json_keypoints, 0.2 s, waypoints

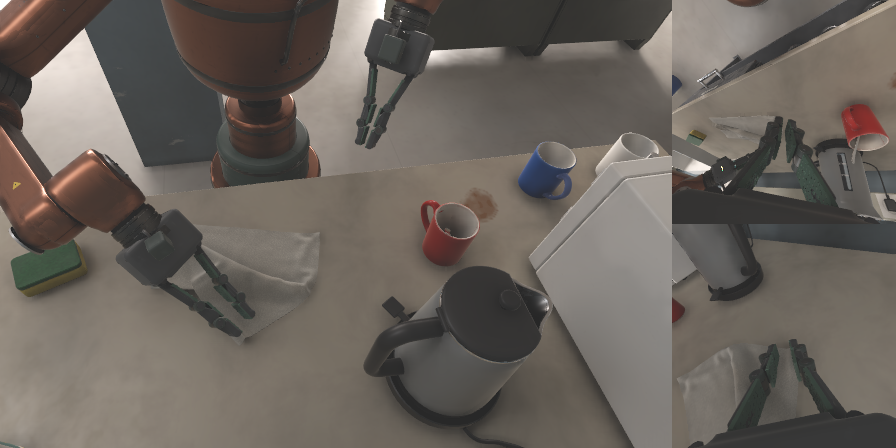R 446 -596 44, 74 4 -68, 5 -100 0, 22. L 455 -230 151, 4 -50 -87, 100 8 0, 8. Camera 675 -750 643, -27 53 -81, 84 54 8
{"right": {"points": [357.9, -601.2, 124.8, 445.1, -575.6, 43.7, 447.3, -617.2, 43.7]}, "left": {"points": [450.1, -169.8, 254.7, 468.5, -228.5, 150.7, 440.5, -230.7, 150.7]}}

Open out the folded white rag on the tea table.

{"right": {"points": [357.3, -600.2, 119.2, 444.6, -574.7, 38.1, 446.8, -616.2, 38.2]}, "left": {"points": [449.8, -169.8, 254.6, 468.7, -228.4, 150.6, 439.7, -230.6, 150.7]}}
